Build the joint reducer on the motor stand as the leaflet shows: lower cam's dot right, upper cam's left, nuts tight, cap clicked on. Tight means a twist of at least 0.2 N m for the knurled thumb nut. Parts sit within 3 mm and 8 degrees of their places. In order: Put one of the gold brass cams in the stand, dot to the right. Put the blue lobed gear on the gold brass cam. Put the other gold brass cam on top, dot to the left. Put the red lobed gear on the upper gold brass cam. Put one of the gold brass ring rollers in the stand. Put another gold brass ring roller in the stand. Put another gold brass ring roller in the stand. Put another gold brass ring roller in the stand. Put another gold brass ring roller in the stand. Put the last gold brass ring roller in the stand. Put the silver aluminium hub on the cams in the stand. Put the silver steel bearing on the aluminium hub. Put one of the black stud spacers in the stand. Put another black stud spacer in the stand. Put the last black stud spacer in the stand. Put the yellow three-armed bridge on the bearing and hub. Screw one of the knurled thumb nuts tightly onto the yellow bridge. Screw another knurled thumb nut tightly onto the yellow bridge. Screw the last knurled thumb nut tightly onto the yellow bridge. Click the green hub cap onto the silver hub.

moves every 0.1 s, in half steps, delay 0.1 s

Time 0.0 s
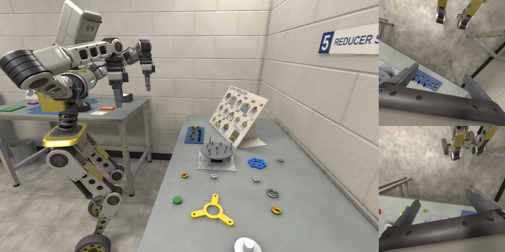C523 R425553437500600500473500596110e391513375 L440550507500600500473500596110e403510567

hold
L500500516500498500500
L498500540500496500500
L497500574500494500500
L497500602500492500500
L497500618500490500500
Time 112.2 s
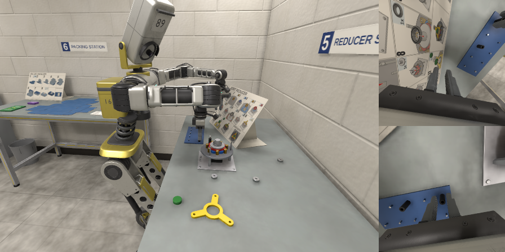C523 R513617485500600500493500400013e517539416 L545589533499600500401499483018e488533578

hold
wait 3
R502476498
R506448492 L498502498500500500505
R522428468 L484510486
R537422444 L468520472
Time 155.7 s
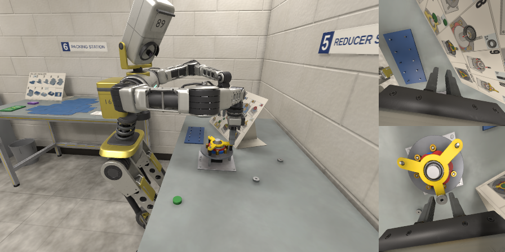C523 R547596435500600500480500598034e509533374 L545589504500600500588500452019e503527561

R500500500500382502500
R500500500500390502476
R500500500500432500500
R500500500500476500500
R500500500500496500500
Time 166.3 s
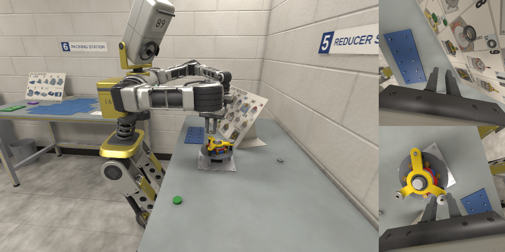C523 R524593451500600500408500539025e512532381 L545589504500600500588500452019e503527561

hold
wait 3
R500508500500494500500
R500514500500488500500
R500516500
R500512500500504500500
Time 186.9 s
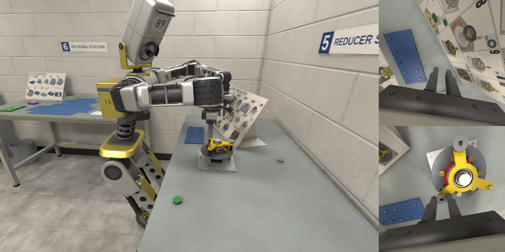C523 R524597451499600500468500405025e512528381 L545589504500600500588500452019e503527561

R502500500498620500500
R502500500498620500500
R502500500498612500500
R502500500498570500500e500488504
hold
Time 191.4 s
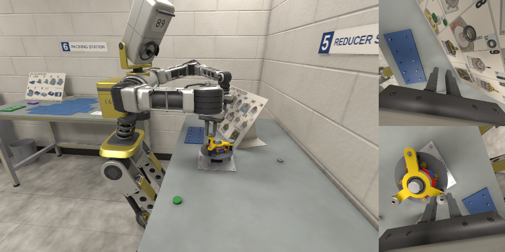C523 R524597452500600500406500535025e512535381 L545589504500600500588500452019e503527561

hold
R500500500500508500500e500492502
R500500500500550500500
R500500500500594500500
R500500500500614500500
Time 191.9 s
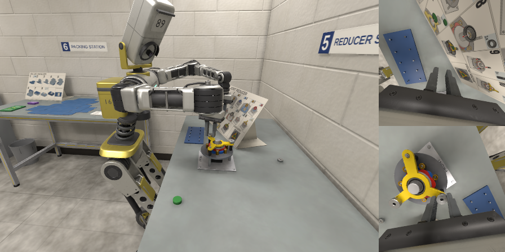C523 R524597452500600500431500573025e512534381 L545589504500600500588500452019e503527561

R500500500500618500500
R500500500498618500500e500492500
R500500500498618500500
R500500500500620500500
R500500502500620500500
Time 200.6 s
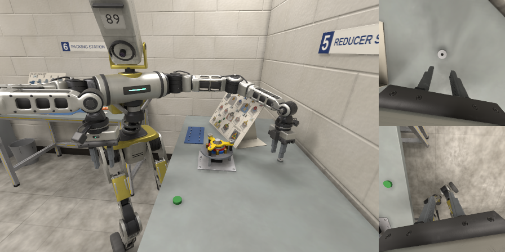C523 R430589375500600500401500483034e361529354 L605614435499600500526500404040e555542484

L516520504
hold
L500500498
L500500498500498500500
L500500500
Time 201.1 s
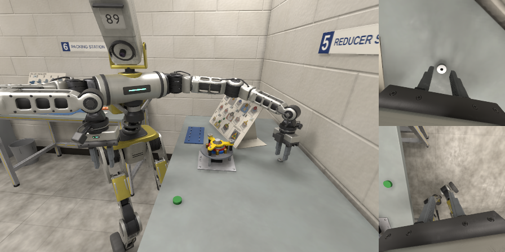C523 R430589375500600500401500483034e361529354 L607616436500600500526500404040e554544482

L498500500500500500500
hold
hold
hold
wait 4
L502512502
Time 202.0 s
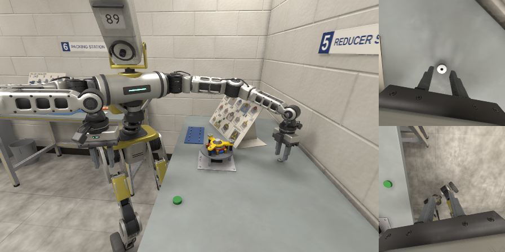C523 R430589375500600500401500483034e361529354 L607617436500600500527500404040e554543482

L502522502
L500526500
L500522500
L500512500
hold
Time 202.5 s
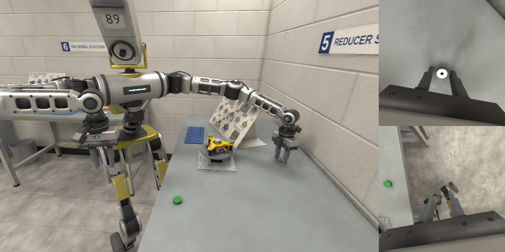C523 R430589375500600500401500483034e361529354 L607622436500600500527500404040e554546480

hold
L500500500500500500475
hold
hold
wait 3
L492480500500498500500
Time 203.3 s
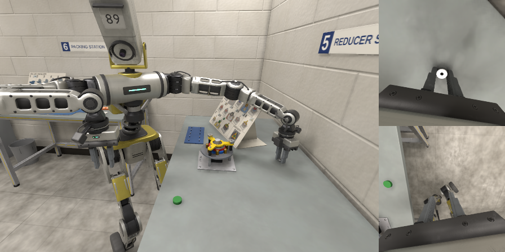C523 R430589375500600500401500483034e361529354 L607622436500600500527500404025e554546480

L478460496500496500500
L446448493500492500500
L416446489500488500500
L402444487500486500500
L396444487500484502500
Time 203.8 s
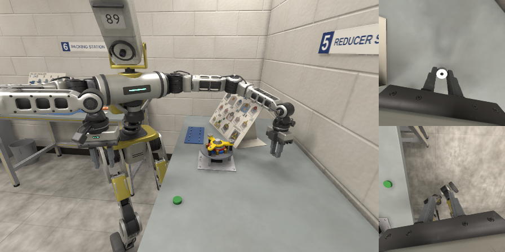C523 R430589375500600500401500483034e361529354 L591609434501600500535499406025e554538494

L396444485500484502500
L396446485500484502500
L396446485500484502500e496480514
L394448485500484502500e498480504
L390460485502482502500e500486496
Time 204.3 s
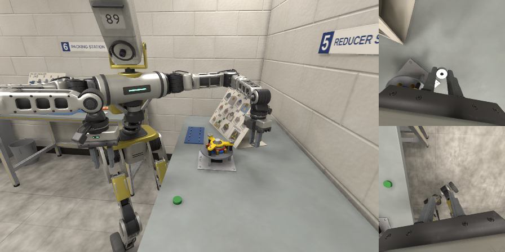C523 R430589375500600500401500483034e361529354 L565595430501600499547499412025e553533501

L386472483502482502500e502486484
L384484483500482502500e502486474
L384492483500482502500
L386496483500482502500
L396500485500484502500
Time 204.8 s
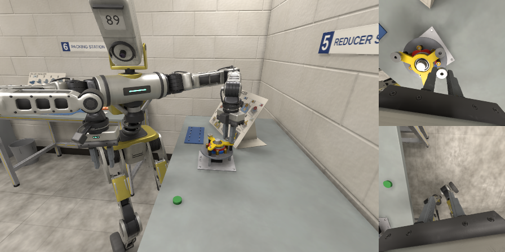C523 R430589375500600500401500483034e361529354 L535590426501600500561499421025e554530494

L430512489500490502500
L466524494
L488520498
L498508500
hold
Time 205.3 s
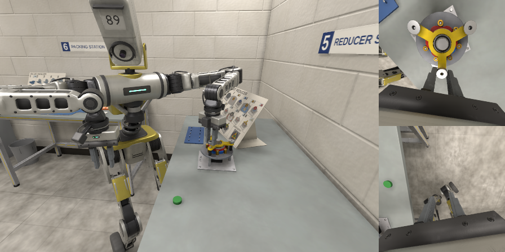C523 R430589375500600500401500483034e361529354 L522593424500600500566500425025e554530488

hold
hold
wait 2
L500508498500492500500
L498514498500486500500
L498514498500490500500
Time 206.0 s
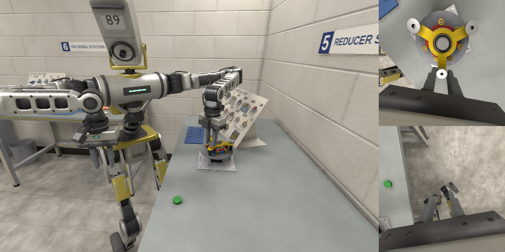C523 R430589375500600500401500483034e361529354 L521595424500600500571500429025e554531488

L500512500500504500500
L500508500500548500500
L500504500500594500500e500498498
L500504500500616500500
L500504500500620500500
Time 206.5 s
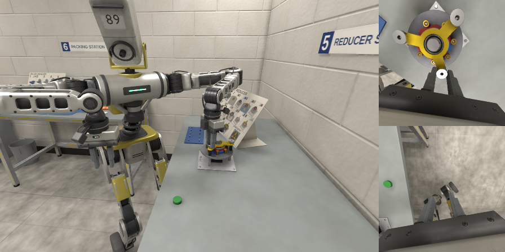C523 R430589375500600500401500483034e361529354 L521596424500600500521500402025e554531487

L500504500500620500500
L500502498500620500500e500498498
L500502498500618500500
L500502498500618500500
L500502498500620500500
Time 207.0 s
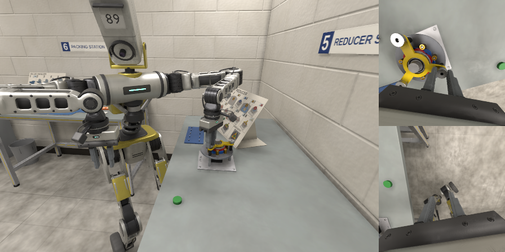C523 R430589375500600500401500483034e361529354 L521596424500600500415500447025e554532487

L500502498500620500500e500500498
L500502498500620500500
L500502498500620500500
L500502498500620500500e500496500
L500502498500620500500
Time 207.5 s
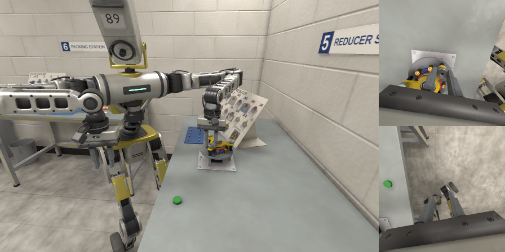C523 R430589375500600500401500483034e361529354 L522596424500600500410500543025e554532487

L500502498500620500500
L500502498500620500500
L500502498500620500500e500502498
L500502500500620500500
L500502500500620500500
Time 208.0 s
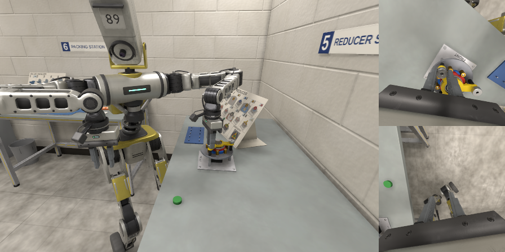C523 R430589375500600500401500483034e361529354 L522596424500600500510500599025e554532487

L500502500500620500500e498498496
L500502500500620500500
L500502500500618500500
L500502500502618500500
L500502500502618500500e500496498
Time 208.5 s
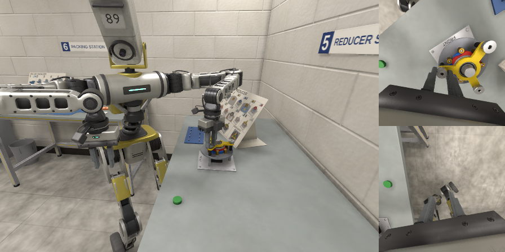C523 R430589375500600500401500483034e361529354 L522596424500600500589500545025e554533487

L500502500500618500500
L500502500500610500500
L500502500500570500500
L500502500500526500500
hold
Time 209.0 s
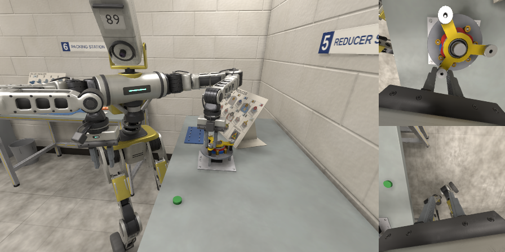C523 R430589375500600500401500483034e361529354 L522596424500600500596500471025e554533487

hold
L500502500500498500514
L500502500500498500509
L500502500500490500500
L500500500500450500500
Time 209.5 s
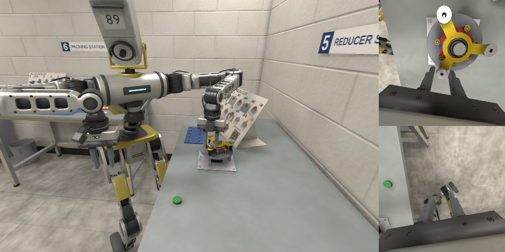C523 R430589375500600500401500483034e361529354 L521596424500600500596500474034e554533487

L500500500500406500500e500494500
L500500500500386500500
L500498498500382500500
L500500500500380500500
L500500500500380500500e500496500
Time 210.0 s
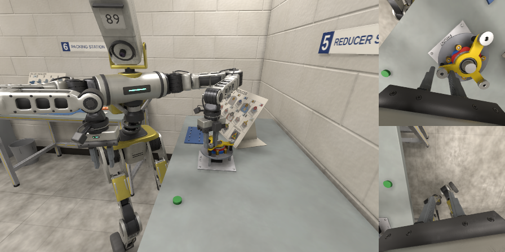C523 R430589375500600500401500483034e361529354 L521596424500600500574500568034e554533487

L500500500500380500500
L500500500500382500500
L500500500500382500500e500500500
L500500500500380500500
L500500500500380500500
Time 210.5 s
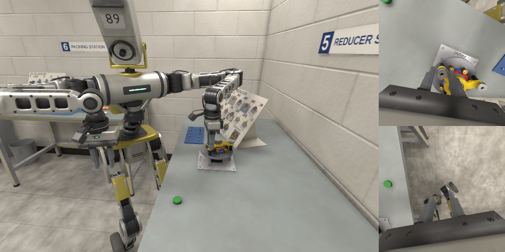C523 R430589375500600500401500483034e361529354 L521596424500600500471500596034e554532487

L500500500500382500500e500494502
L500500500500382500500
L500498500500380500500
L500500500500380500500
L500500500500382498500e500498498
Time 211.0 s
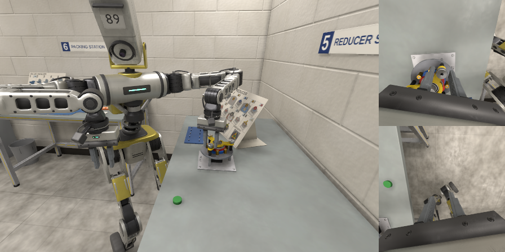C523 R430589375500600500401500483034e361529354 L522596424500600500400500504034e554532487

L500500500500382498500
L500500500500380500500e500494502
L500500500500380500500
L500498500500382500500
L500500500500382500500
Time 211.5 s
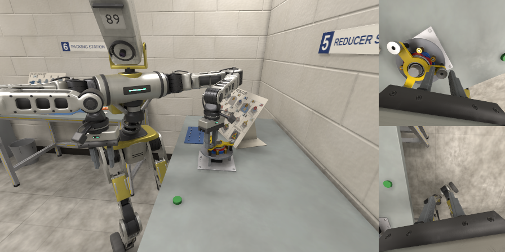C523 R430589375500600500401500483034e361529354 L521596424500600500452500412034e554532487

L500500500500380500500e500496500
L500500500500380500500
L500500500500390500476
L500500500500432500500
L500500500500476500500
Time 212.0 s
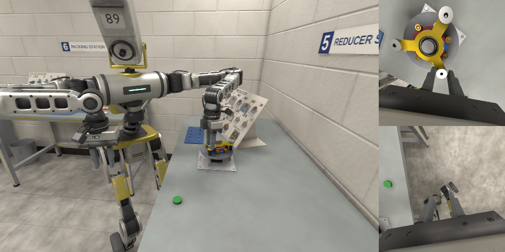C523 R430589375500600500401500483034e361529354 L521596424500600500535500406024e554532487

L500500498500496500500
L500500500500508500500
L500500500500550500500e498494496
L500500500500594500500
L500500498500614500500
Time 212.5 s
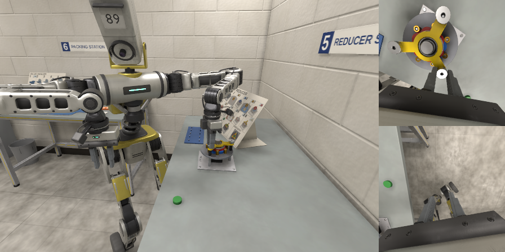C523 R430589375500600500401500483034e361529354 L521596424500600500501500400024e554531487

L500500498500618500500
L500500498500620500500e500500498
L500500498500620500500
L500500498500620500500
L500500498500620500500e500498500
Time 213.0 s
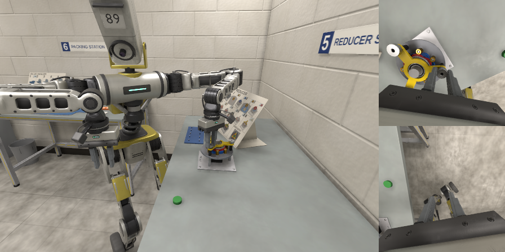C523 R430589375500600500401500483034e361529354 L522596424500600500406500466024e554532487

L500500498500618500500
L500500498500618500500
L500500498500620500500e500496500
L500500498500620500500
L500500498500620500500
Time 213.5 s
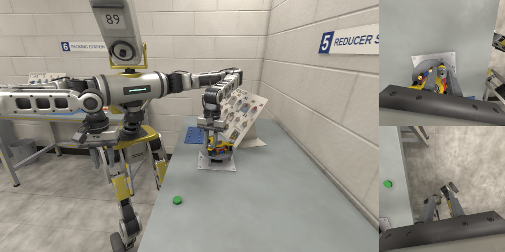C523 R430589375500600500401500483034e361529354 L522596424501600500421500561024e554531487

L500500498500620502500
L500500498500618502500
L500500498500618500500e500494500
L500500498500620500500
L500500498500620500500
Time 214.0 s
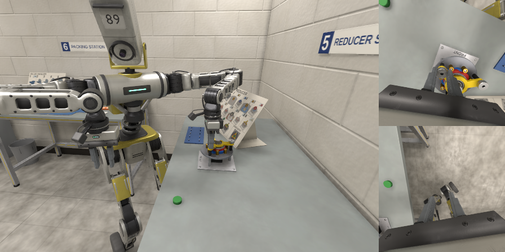C523 R430589375500600500401500483034e361529354 L522596424500600500521500598024e554532487

L500500498500618500500
L500500500500618500500
L500500500500620500500e498496496
L500500498500620500500
L500500498500620500500
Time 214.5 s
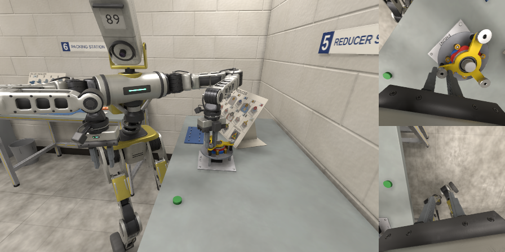C523 R430589375500600500401500483034e361529354 L522596424500600500597500524024e554532487

L500500500500610500515
L500500500500568500510
L500500500500526500500
hold
L500500500500492500500
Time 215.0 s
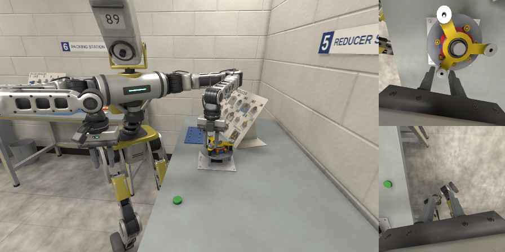C523 R430589375500600500401500483034e361529354 L522596424500600500596500471034e554533487

L500500500500448500500e500494500
L500500500500404500500
L500500500500386500500
L500500500500382500500e498496496
L500500500500380500500
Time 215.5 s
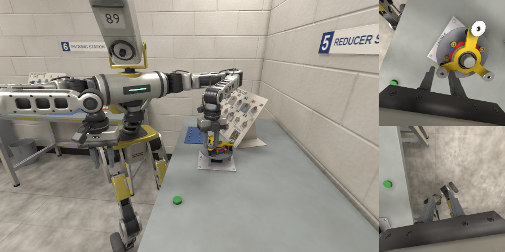C523 R430589375500600500401500483034e361529354 L522596424500600500581500559034e554532487

L500500500500380500500
L500500500500382500500
L500500500500382500500e500496500
L500500500500380500500
L500500500500380500500
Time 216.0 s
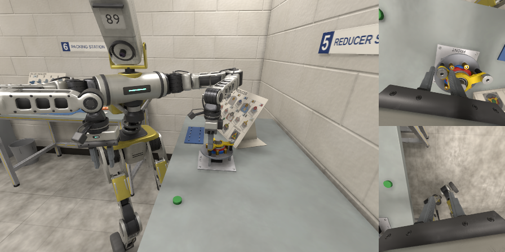C523 R430589375500600500401500483034e361529354 L521596424500600500482500598034e554532487

L500500500500382500500
L500500500500382500500e500492502
L500500500500380500500
L500500500500380500500
L500500500500382500500
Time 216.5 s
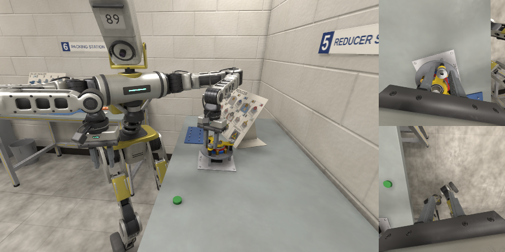C523 R430589375500600500401500483034e361529354 L521596424500600500407500537034e554532487

L500500500500382498500
L500500500500380498500e500498498
L500500500500380500500
L500500500500382500500e500496500
L500500500500382500500
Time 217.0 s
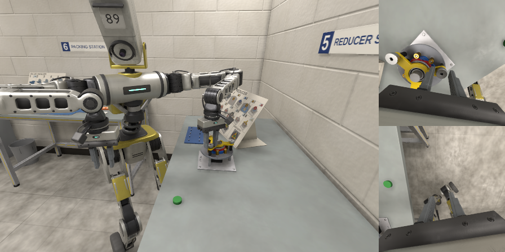C523 R430589375500600500401500483034e361529354 L522596424500600500426500433034e554532487

L500500500500380500500
L500500500500380500500e500494502
L500500500500382500500
L498500500500390500476
L500500500500430500500
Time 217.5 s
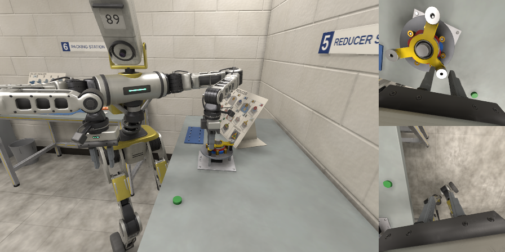C523 R430589375500600500401500483034e361529354 L521596424500600500532500405025e554531487

hold
L500500500500496500500
hold
hold
L500500500500550500500
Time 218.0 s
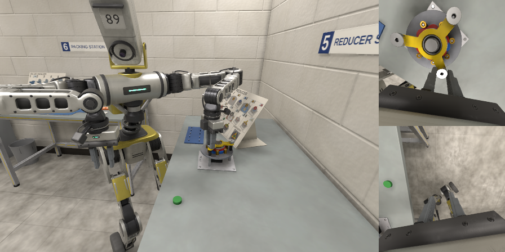C523 R430589375500600500401500483034e361529354 L521596424500600500533500405024e554531487

L500500500500600500500e500496500
L500500500500618500500
L500500498500618500500
L500500498500620500500
L500500498500620500500e500498498
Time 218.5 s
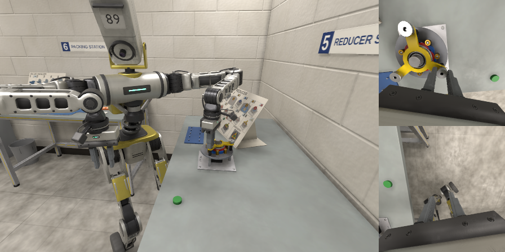C523 R430589375500600500401500483034e361529354 L521596424500600500439500421024e554532487

L500500498500620500500
L500500498500620500500
L500500498500618500500
L500500498500618500500e500496500
L500500498500620502500
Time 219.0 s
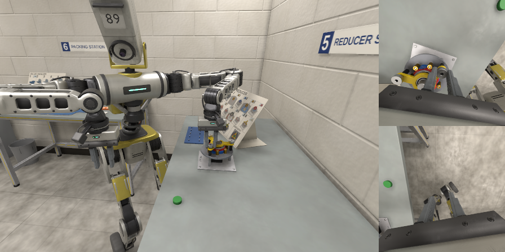C523 R430589375500600500401500483034e361529354 L522596424500600501402500520024e554532487

L500500498500620502500
L500500500498618500500
L500500500498618500500e498498500
L500500498500620500500
L500500498500620500500
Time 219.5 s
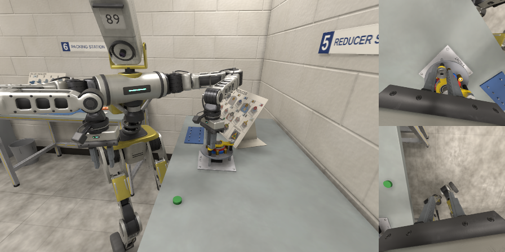C523 R430589375500600500401500483034e361529354 L521596424500600500476500597024e554532487

L500500498500620500500
L500500498500620500500e500496500
L500500498500618500500
L500500498500618500500
L500500498500620500500
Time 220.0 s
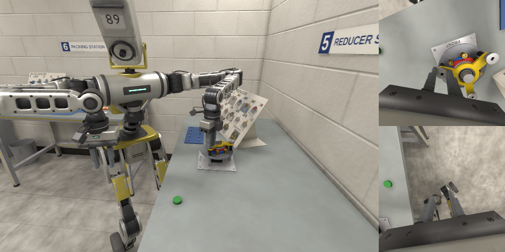C523 R430589375500600500401500483034e361529354 L521596424500600500577500564024e554532487

L500500498500620500500e500500498
L500500498500618500500
L500500498500610500515
L500500498500570500510
L500500500500526500500
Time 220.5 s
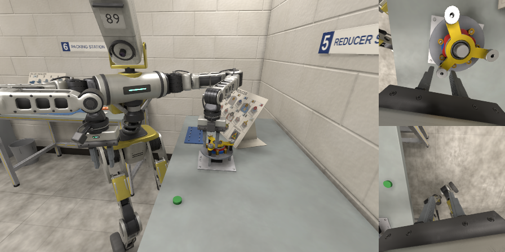C523 R430589375500600500401500483034e361529354 L521596423500600500596500473034e554533487

hold
L500500500500492500500
L500500500500450500500e498492496
L500500500500404500500
L500500502500384500500
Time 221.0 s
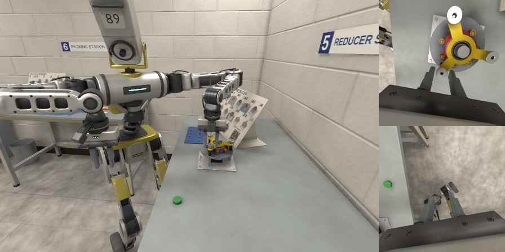C523 R430589375500600500401500483034e361529354 L521596423500600500598500519034e554532487

L500500502500382500500
L500500500500382500500e500498500
L500500500500380500500
L500500500500380500500
L500500500500382500500e500494500
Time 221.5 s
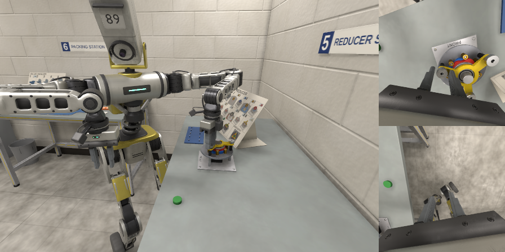C523 R430589375500600500401500483034e361529354 L521596424500600500526500596034e554533487

L500500500500382500500
L500500498500380500500
L500502500500380500500
L500500500500382500500e500496500
L500500500500382500500
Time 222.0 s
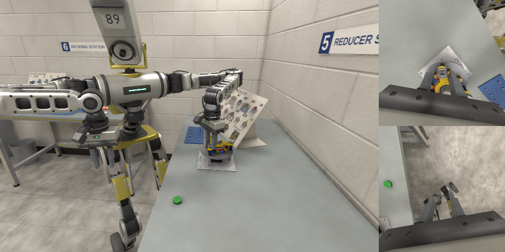C523 R430589375500600500401500483034e361529354 L521596424500600500433500574034e554532487

L500500500500380500500
L500500500500380500500
L500500500500382500500e500494502
L500500500500382500500
L500500500500380498500
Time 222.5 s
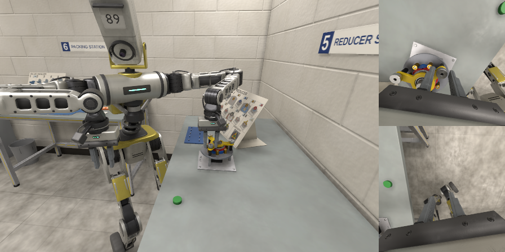C523 R430589375500600500401500483034e361529354 L522596423500600500408500461034e554532487

L500500500500380498500
L500500500500382500500e500498500
L500500500500382500500
L500500500500380500500
L500500500500380500500e500494502
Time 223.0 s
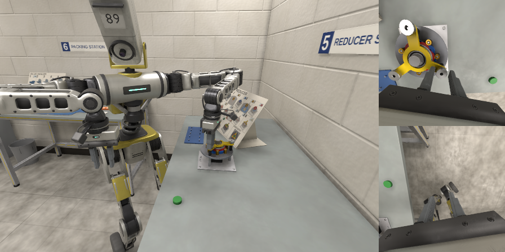C523 R430589375500600500401500483034e361529354 L521597424500600500495500400034e554532487

L500500500500390500476
L498500500500432500500
L500500500500476500500
L500500500500496500500
L500500500500508500500
